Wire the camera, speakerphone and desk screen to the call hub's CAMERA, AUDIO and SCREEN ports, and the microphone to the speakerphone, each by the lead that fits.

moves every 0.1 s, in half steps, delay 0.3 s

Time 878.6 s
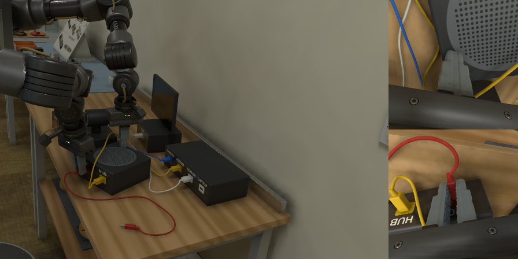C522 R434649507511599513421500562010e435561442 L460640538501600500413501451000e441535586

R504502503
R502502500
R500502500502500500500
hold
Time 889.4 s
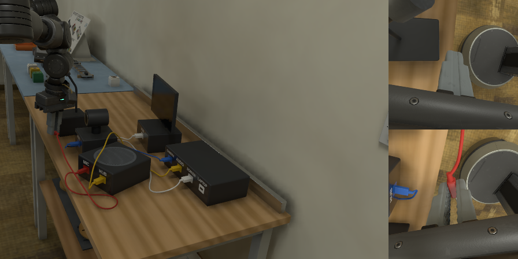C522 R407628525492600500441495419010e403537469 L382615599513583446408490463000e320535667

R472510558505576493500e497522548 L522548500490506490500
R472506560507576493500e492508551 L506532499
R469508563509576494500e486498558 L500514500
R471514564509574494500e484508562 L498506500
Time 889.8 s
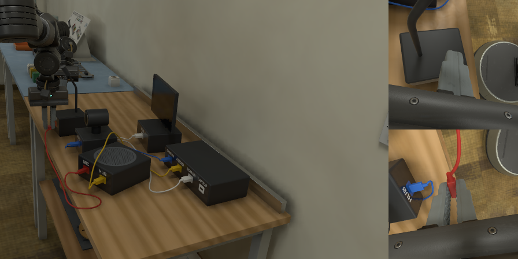C522 R400630538499600504407501462010e403539479 L392628603517568429403499476000e323550667

R475514564511574496500e486522558
R477516567513572498500e484528560
R477516573515570497500
R477518577515564497500
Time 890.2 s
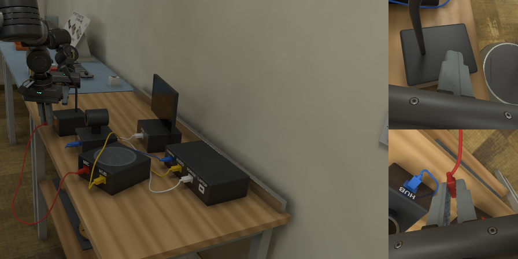C522 R394632551508599508402506516010e400540491 L393633603517567428403500477000e324554667

R477514573513556498500
R479510563510544500500
R485506546508530500500
R489502533506518499500
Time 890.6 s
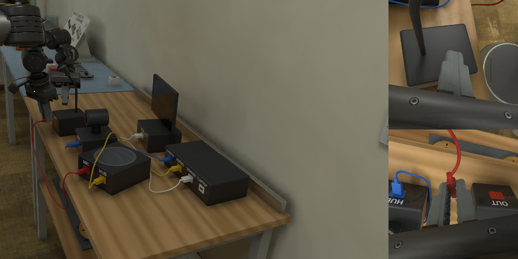C522 R389636567514598512422504563010e396547505 L393633602517567428403500477000e324554667

R495502517502508498500
R497500505
hold
hold
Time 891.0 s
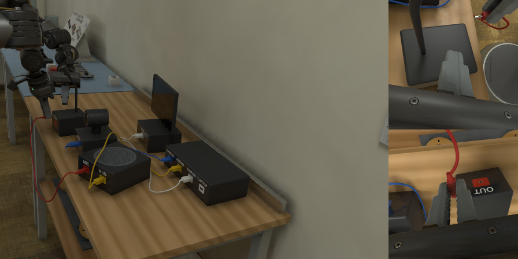C522 R386637577518598513440500580010e391550514 L393633603517567428403500477000e324554667

hold
R500500500500502500500
hold
hold
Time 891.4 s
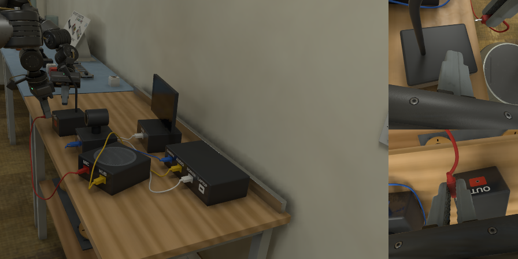C522 R386637578518597513440500580010e391551515 L393633603517567428403500477000e324554667

hold
hold
hold
hold
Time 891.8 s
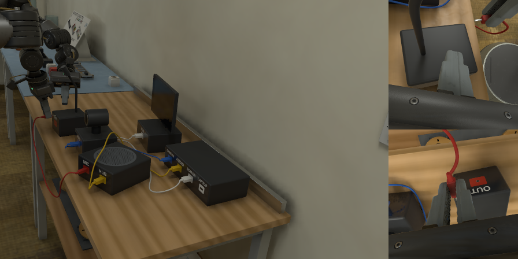C522 R386637578518597513441500581010e390551515 L393633603517567428403500477000e324554667

R495504503 L500506500
R492508509 L500512500
R485516515 L500516500
R479522522 L500516500
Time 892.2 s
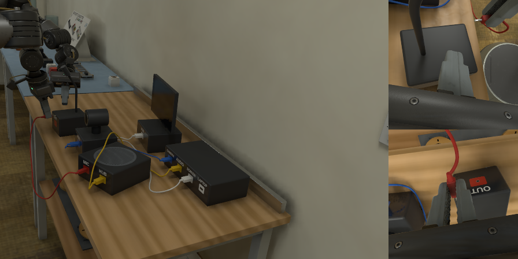C522 R386637578518597513441500581010e390551515 L393633603517567428403500477000e324554667

R477530526e482516529 L500514500
R479536522 L500512500
R484536517 L498512498
R492532511 L498510498
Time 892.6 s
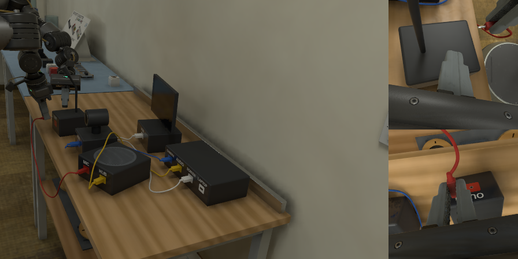C522 R383641581518597513441500581010e388553519 L393636603517567428403500477000e325556666

R499524506 L500508498
R501514504 L500508500
R505506505502500500500 L498510500
R507502505
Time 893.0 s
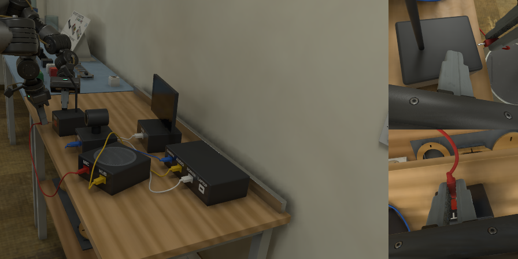C522 R379648585518597513441500581010e385558523 L393638602517567428403500477000e325557666

R509500506 L500512502
R509500506
R509500506
R507500505
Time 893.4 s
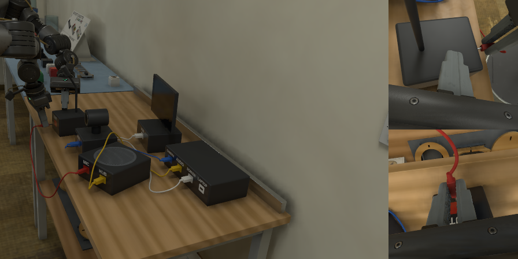C522 R380650586518597514441500581010e384560524 L393638602518566427403501477000e325557666

R505502505
R505502505
R505504503
R507504505
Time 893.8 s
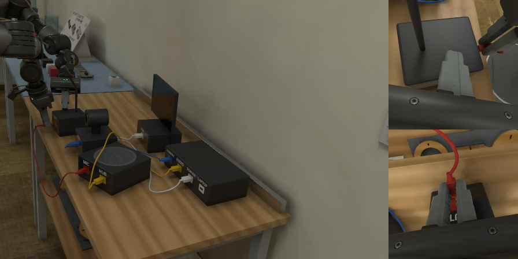C522 R382650587518597514441500581010e384560524 L393638602518566427403501477000e325558666

R509502506e500512500
R511500508e500516498
hold
hold
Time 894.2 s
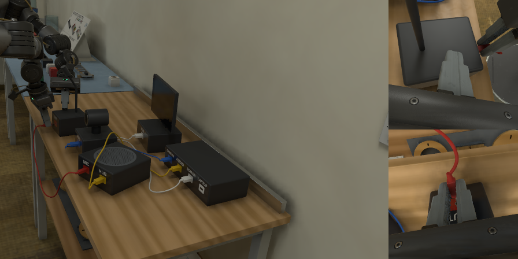C522 R382650588518597513441500581010e384560524 L393638602518566427403501477000e325558666

hold
hold
R507500505
R504500503
